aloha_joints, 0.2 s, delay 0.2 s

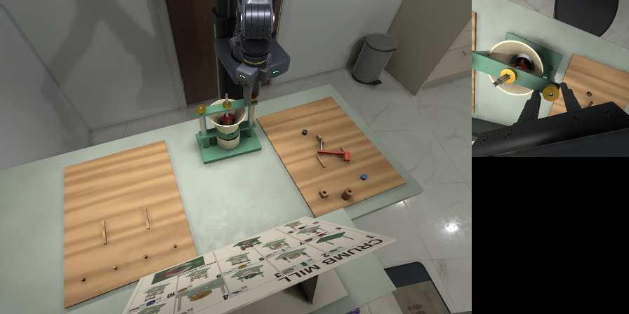R joints 23 29 75 0 75 122, 494 -186 1046, 0 0 -100, -56 83 0, 40. Torso joints 495. Base. Camera 1036 -458 1582, -53 22 -82, 37 93 0
[0.406, 0.514, 1.306, 0.000, 1.318, 2.136, 0.37, 0.495, 0.000, 0.000, 0.000]

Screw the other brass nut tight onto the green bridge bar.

[0.404, 0.511, 1.308, 0.003, 1.318, 1.264, 0.37, 0.495, 0.000, 0.000, 0.000]
